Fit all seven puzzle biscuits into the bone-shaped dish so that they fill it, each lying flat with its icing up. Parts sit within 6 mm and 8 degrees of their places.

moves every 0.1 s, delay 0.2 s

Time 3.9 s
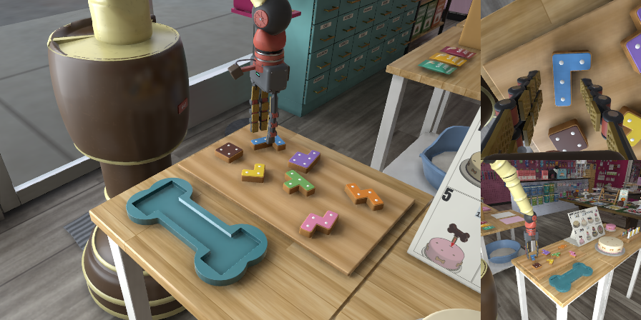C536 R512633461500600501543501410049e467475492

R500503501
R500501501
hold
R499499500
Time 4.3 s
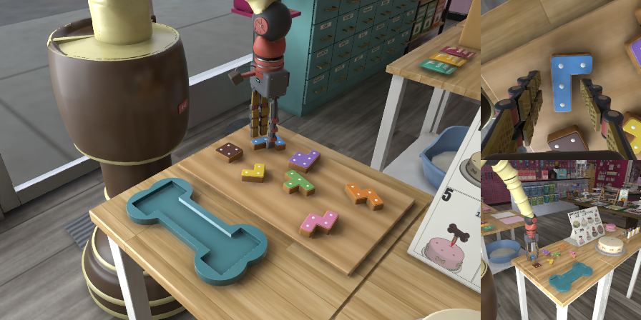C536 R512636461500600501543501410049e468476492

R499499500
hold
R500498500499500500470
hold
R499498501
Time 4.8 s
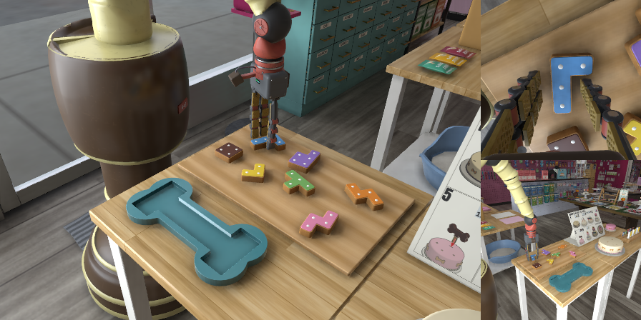C536 R512636461500600501543501410049e469477492

hold
hold
hold
hold
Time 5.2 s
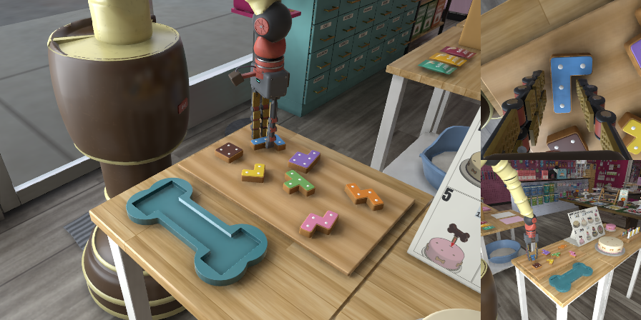C536 R512636461500600500543500410035e469476492

hold
hold
R499499501500500500494
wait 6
R499495500
R499491500
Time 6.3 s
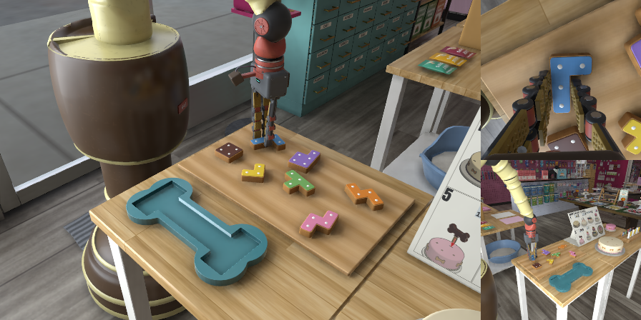C536 R512636461500600500543500410024e469476492

R499485500
R498480500
R494475497500499500500
R488473494501498500500
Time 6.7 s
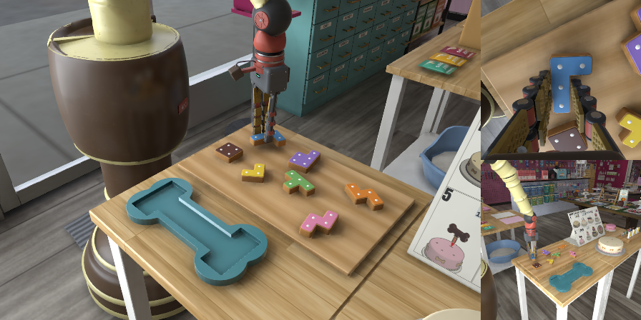C536 R512631461500600500543500410024e466473494

R482477488501496500500
R479483483500495500500
R476488480500495500500
R475490480500495501500
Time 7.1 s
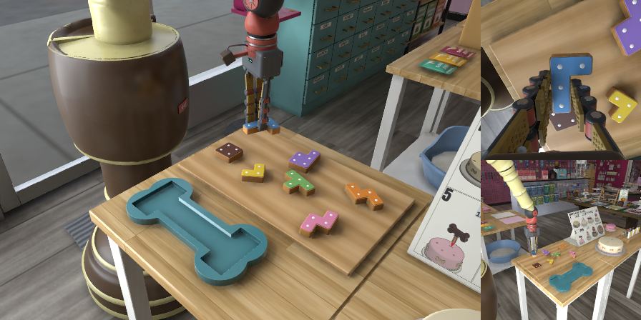C536 R505621456501600501548500412024e457467494

R475492480499495501500
R475494481499494500500
R476495481499494500500
R476495480500495501500
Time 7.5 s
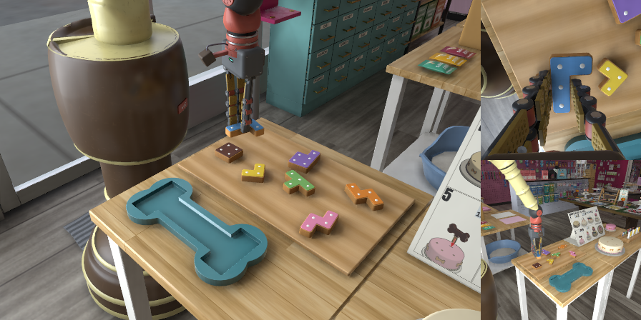C536 R495618447501600501555500416024e451465491

R476496479500495501500
R476497479499495500500
R476498480499495500500
R476499481499494501500
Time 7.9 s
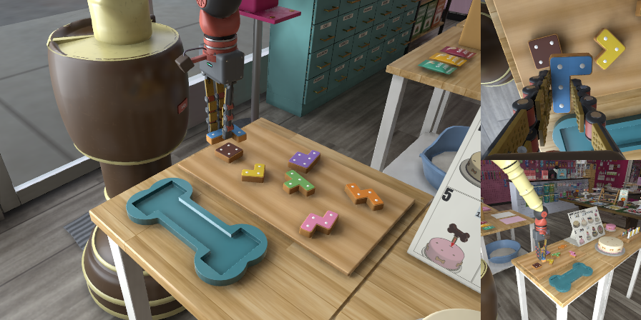C536 R486618438501600502560501420024e447465488

R476500481499494501500
R477502481499495500500
R477503481500495500500
R476503482500495501500
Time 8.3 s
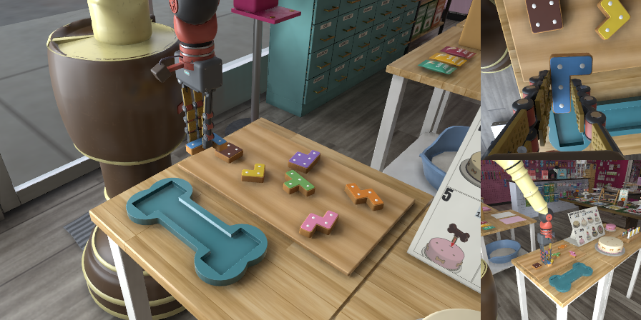C536 R474618428501600501568500426024e441466482

R476503481499495501500
R476505481499495500500
R477508481499496500500
R478512482499497501500
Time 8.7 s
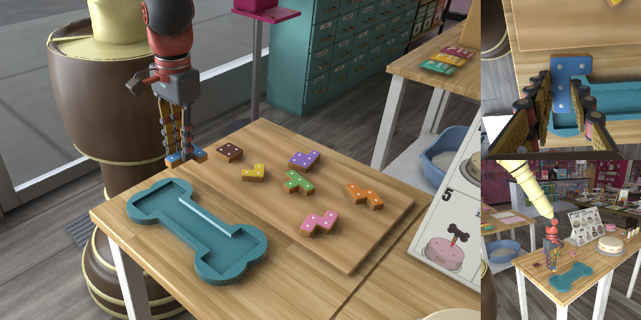C536 R465620420501600501573500431024e438467478

R482516486
R487517490
R493516496
R496513499
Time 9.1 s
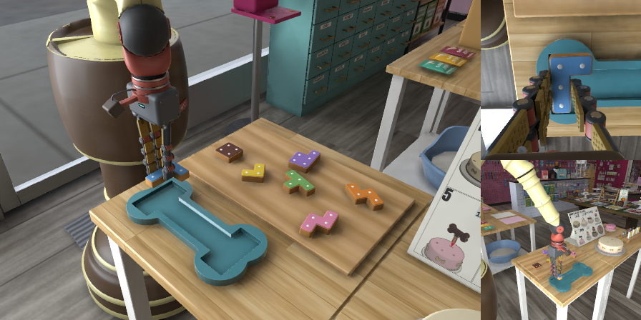C536 R456628412500600501575501434024e435473469

R498508501
R499504502
hold
hold
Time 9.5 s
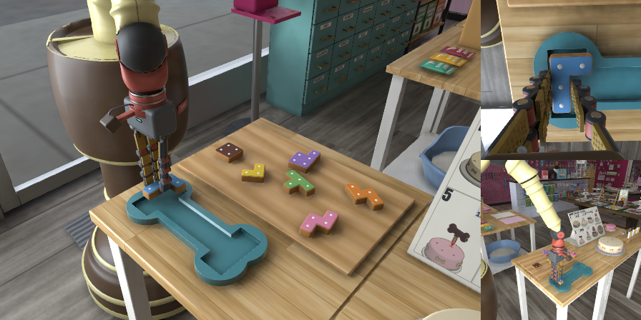C536 R455633411500600501575501434024e436476466

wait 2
R499499503
R498499503500501499500
R498499503
R499499502
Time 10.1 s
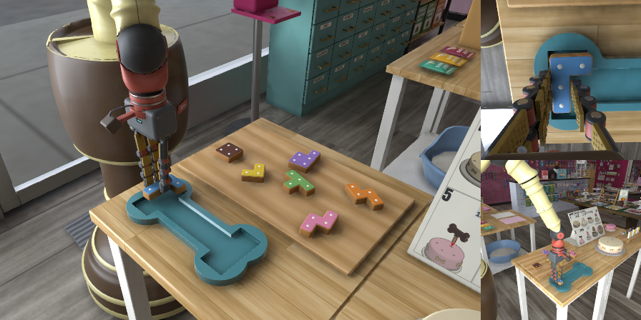C536 R455633412500600501575500434024e436476466

R499500502
R499501501
R499501501
R500501501
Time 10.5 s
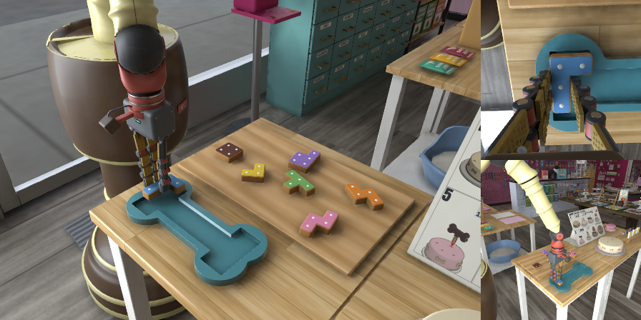C536 R455634412501600501574500433024e435477466

R500500502
R500500502
R499500502
R499501501
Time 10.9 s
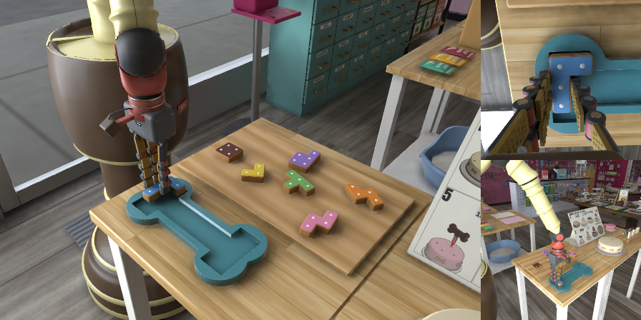C536 R455635412501600501574500433024e436477465

R499501501
R499501501
R500501501
R500500501
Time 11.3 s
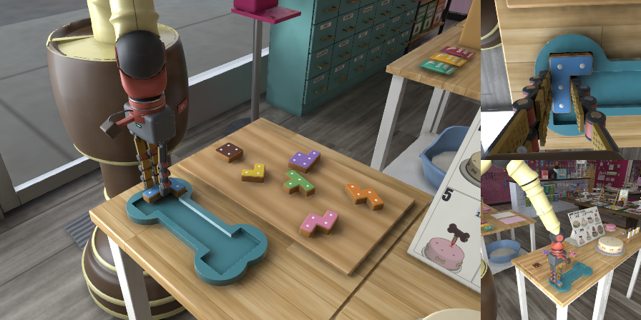C536 R455636412501600501574500433024e436478465

hold
hold
R499498501500500500515
R499498501500500500510
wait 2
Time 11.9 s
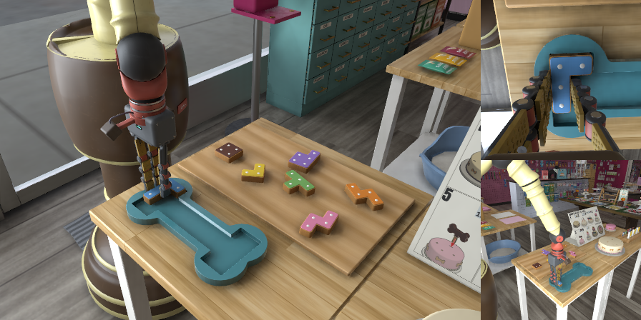C536 R455637412501600501574500433024e436478464

hold
hold
hold
hold
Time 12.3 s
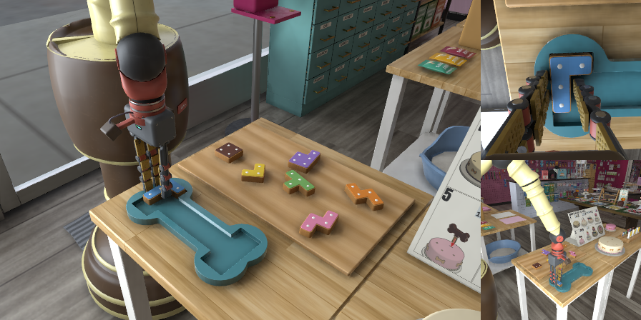C536 R455637412501600501574500433034e436478464

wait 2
R500494501500500500538
R500489502
R500483502
R500480503500501500500
R502480502500508500500
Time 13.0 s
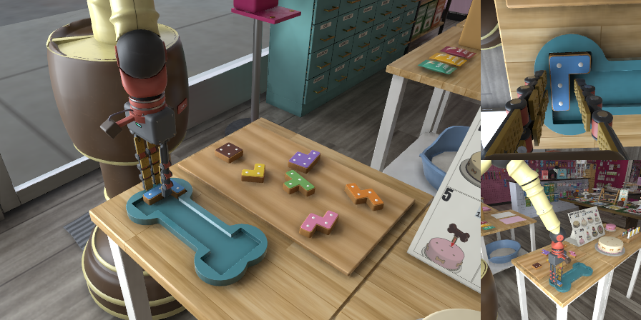C536 R455634412501600501574500433034e435476467

R504483501500515500500
R506486502500518500500
R508487503500518500500
R509488504500518500500
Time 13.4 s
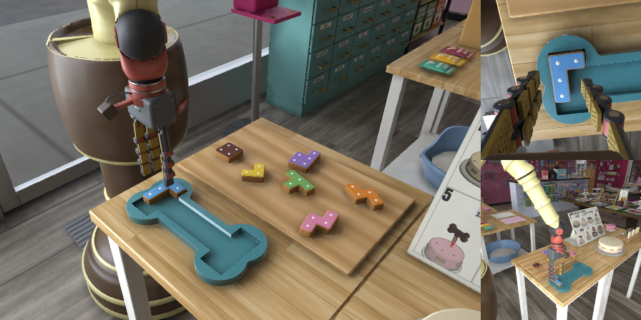C536 R456627413501600501563500423060e435472471

R511490504500518500500
R512492504500518500500
R512493504500518500500
R512494504500518500500
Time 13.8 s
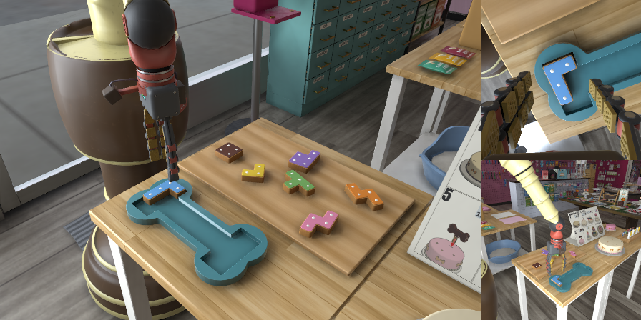C536 R461622414501600500540500408072e437470473

R513494505500518500500
R513494505500518499500
R513495505500518499500
R513496505500518500500
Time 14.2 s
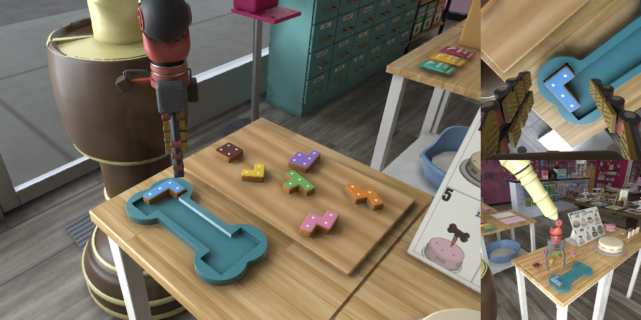C536 R467621416500600500513500401072e439469475

R513497506500518500500
R513497506500518499500
R512498506500518499500
R512497505500518500500
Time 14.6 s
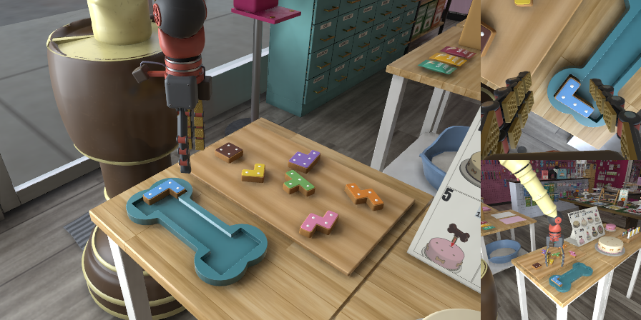C536 R473620417500600500485500401072e442469477

R513497505500518500500
R513498506500517500500
R513500507500517500500
R513500506500518499500
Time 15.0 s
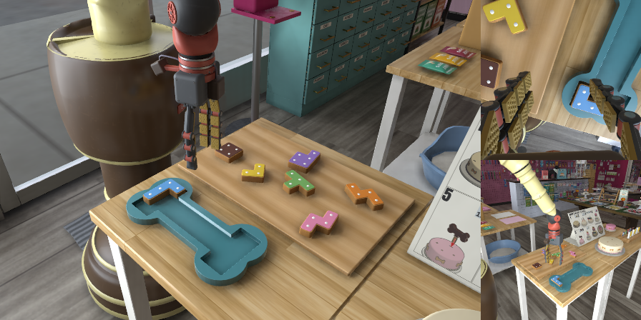C536 R479619419501600499458500409072e445469478

R514499505500518499500
R514499506500518500500
R514500506500518500500
R513501506500518499500
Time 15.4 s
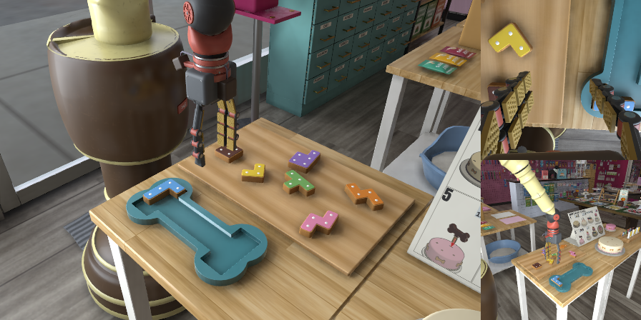C536 R486620421501600499435500424072e448470478

R513501506500518499500
R513501506500518500500
R514501506500518500500
R514501505500518499500
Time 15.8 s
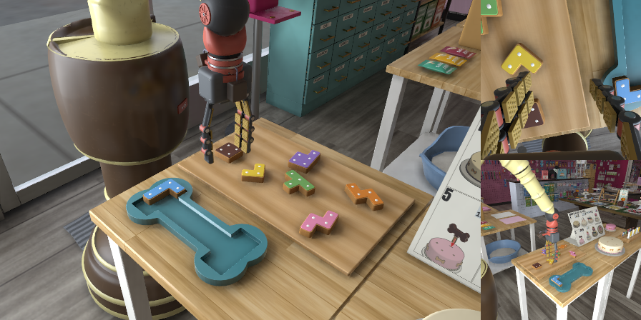C536 R492621423500600499416500445072e452472479

R513501505500518499500
R512502505500518500500
R511503505500517500500
R511504505500517499500
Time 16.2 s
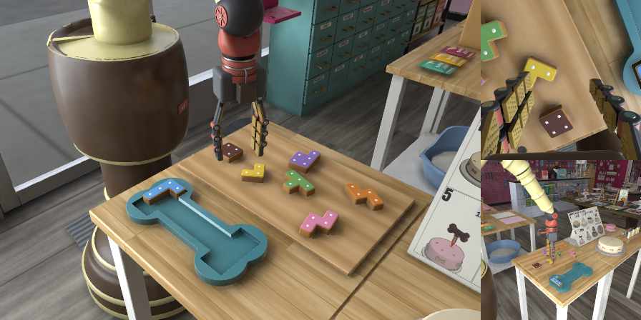C536 R498622425500600499404500470072e455473479

R511506504500518499500
R509508503500517500500
R507508502500515500500
R504509502500510500500
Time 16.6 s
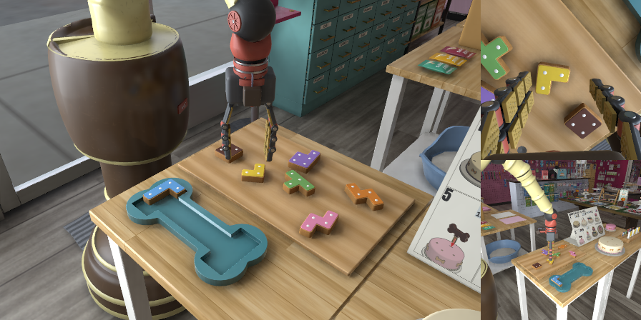C536 R503625426500600499400500497072e459476478

R502509502500505499500
R500507502499502499500
R499504501
R499501501500500500500
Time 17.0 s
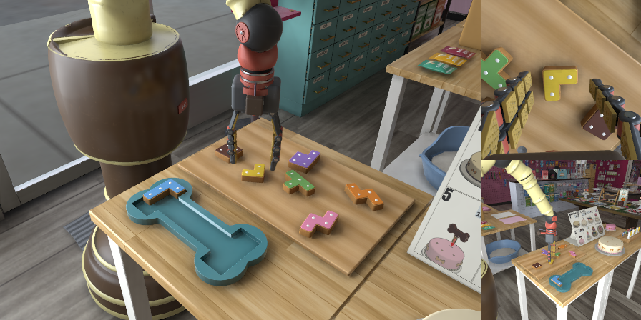C536 R505629427500600500401500510072e460478477

hold
hold
R499499501
R499501501
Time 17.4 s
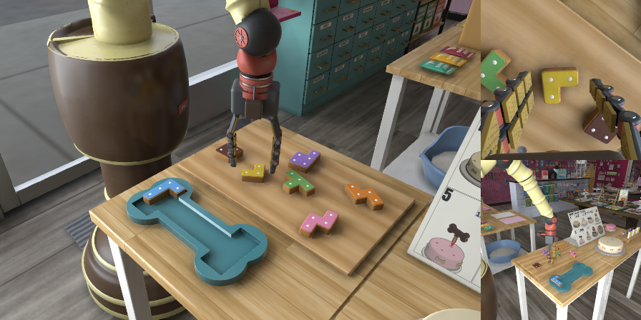C536 R505631427500600499401500511072e461479476

R499503501
R499504500
R500506500
R500507501
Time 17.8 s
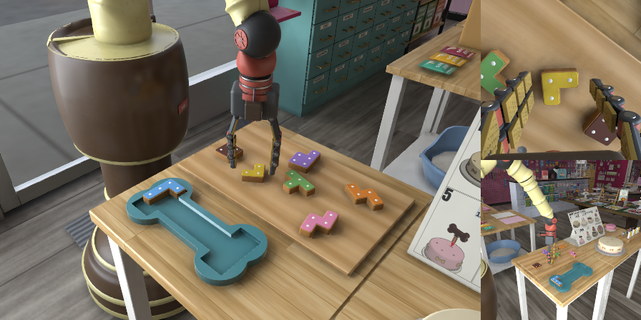C536 R504632426500600499401500511072e462480475

R500506502
R500504501
R499502500
R499501500
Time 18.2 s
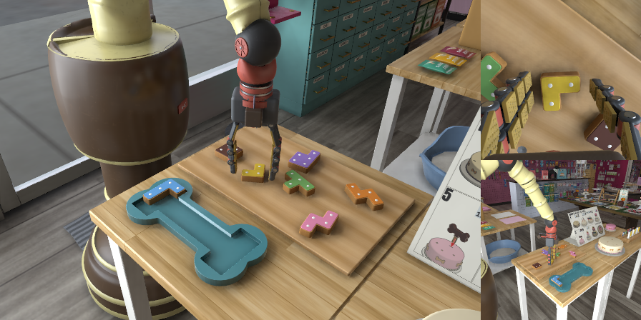C536 R505636426500600499401500511072e463482474

hold
hold
hold
hold
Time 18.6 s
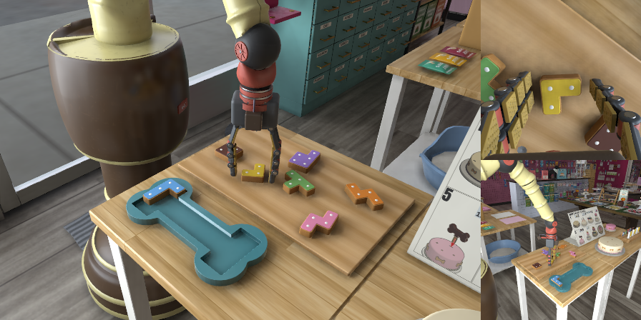C536 R505637426500600499401500511072e463483473

hold
hold
R499498502
hold
hold
R500498501
R500498501500500500473
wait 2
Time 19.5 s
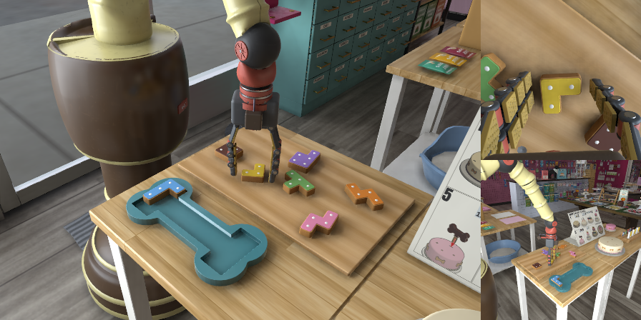C536 R505637426500600499401500511072e463483474

hold
hold
hold
hold
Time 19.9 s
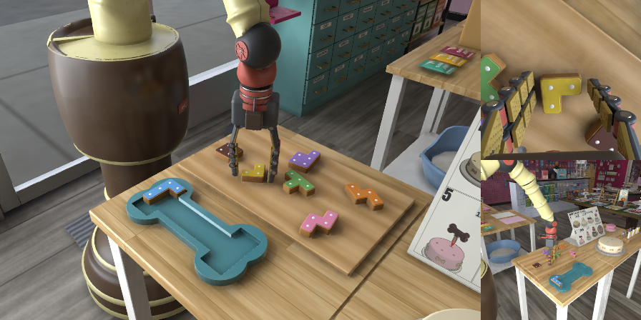C536 R505637426500600499401500511059e463483474

hold
hold
R499498501500500500494
hold
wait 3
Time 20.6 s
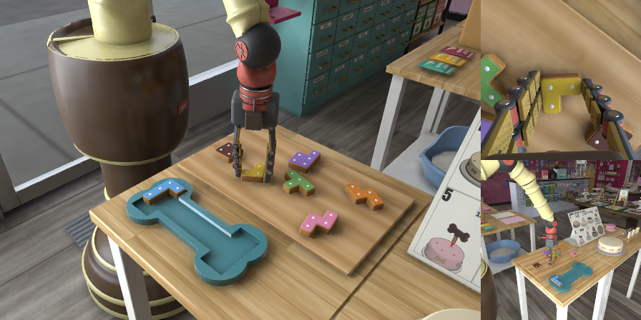C536 R505637426500600500401500511050e463483474

hold
R500494501
R500490501
R499484501
R496480501500501500500
R490475498500504500500
R483473495500507500500
